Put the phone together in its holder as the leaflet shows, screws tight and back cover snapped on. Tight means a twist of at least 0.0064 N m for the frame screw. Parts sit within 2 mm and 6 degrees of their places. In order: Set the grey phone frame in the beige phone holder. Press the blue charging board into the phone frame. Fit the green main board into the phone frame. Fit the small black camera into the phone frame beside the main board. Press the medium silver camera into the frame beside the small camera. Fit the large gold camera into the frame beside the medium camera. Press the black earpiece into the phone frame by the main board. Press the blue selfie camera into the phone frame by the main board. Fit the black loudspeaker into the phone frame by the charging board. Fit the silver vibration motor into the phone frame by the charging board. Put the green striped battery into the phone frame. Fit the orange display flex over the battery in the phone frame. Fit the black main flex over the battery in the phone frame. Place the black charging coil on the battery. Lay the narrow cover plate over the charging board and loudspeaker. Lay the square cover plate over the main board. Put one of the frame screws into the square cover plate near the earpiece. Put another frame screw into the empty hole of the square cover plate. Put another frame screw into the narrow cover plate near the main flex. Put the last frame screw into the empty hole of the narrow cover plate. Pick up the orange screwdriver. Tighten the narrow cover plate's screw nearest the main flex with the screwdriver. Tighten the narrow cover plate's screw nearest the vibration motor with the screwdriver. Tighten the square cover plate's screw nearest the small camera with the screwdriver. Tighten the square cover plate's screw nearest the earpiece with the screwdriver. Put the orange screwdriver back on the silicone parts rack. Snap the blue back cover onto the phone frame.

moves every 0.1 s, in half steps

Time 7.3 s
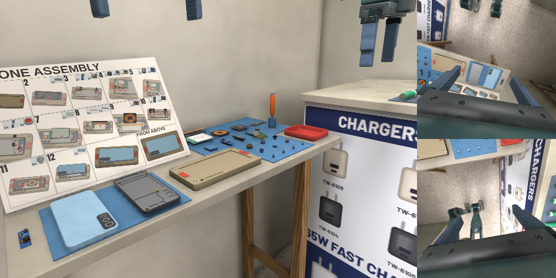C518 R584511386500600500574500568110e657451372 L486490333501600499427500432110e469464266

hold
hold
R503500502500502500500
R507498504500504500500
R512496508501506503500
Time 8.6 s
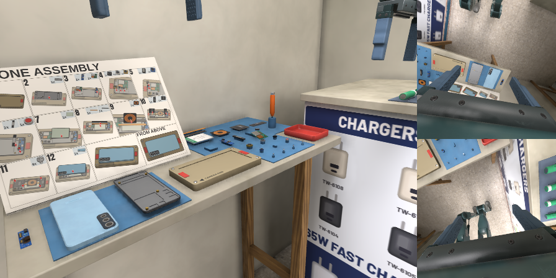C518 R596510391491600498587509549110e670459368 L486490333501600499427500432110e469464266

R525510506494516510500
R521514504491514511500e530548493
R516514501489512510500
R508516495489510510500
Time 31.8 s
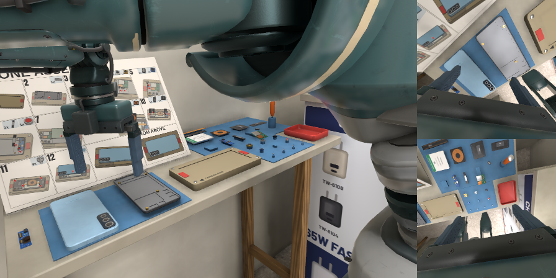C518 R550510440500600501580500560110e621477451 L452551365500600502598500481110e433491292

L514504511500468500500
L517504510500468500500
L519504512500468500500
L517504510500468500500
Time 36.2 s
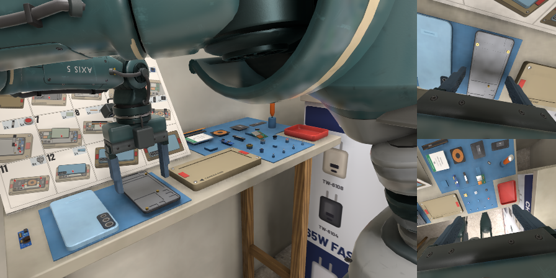C518 R550510440500600501580500560110e621477451 L464562374499600501579500561088e432496306

L501512498
L500508500
L499508502
L499510502
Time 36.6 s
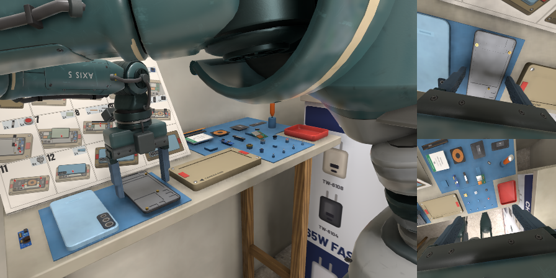C518 R550510440500600501580500560110e621477451 L464564374499600501579500561088e432497307

L500508500
L500504500
hold
hold
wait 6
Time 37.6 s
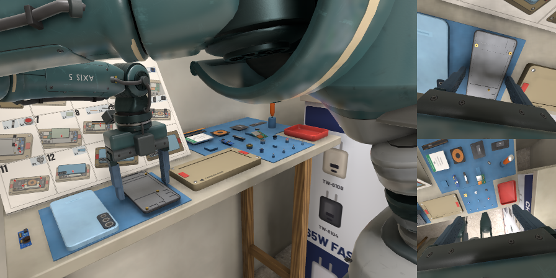C518 R550510440500600501580500560110e621477451 L464565374499600501579500561088e432497307

L500500500500500500474
hold
hold
hold
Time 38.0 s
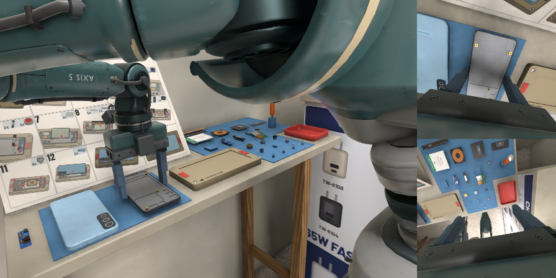C518 R550510440500600501580500560110e621477451 L464565374499600501579500561077e432497307

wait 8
L500496500
L500490500
L502486501
L503486502500502500500
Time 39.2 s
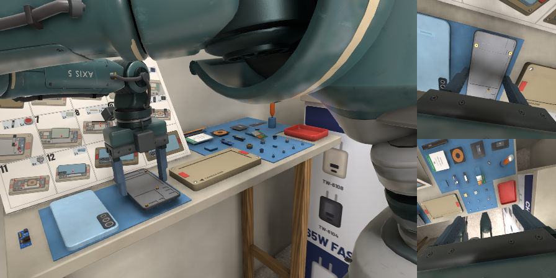C518 R550510440500600501580500560110e621477451 L464564374499600501579500561077e432497307

L508486506500512500500
L513486510500522500500e498488516
L516486512500526500500
L516486512498526499500
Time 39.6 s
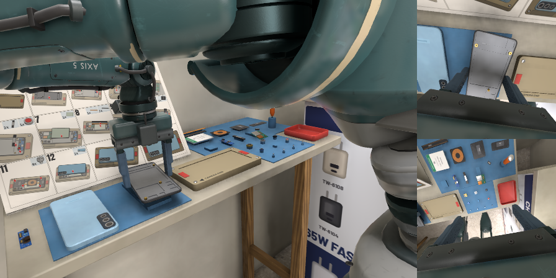C518 R550510440500600501580500560110e621477451 L467560376499600501588500548077e432495309

L514484511498526499500
L516486512500528500500
L522492517500530500500
L527498520500532500500
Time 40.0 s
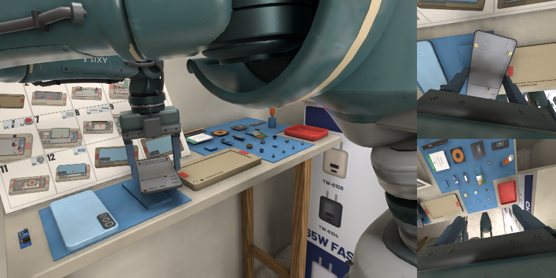C518 R550510440500600501580500560110e621477451 L471558379499600501596501528077e432494314

L529500522501534498500
L530500520501534498500
L531498518500534500500
L531498518502534501500
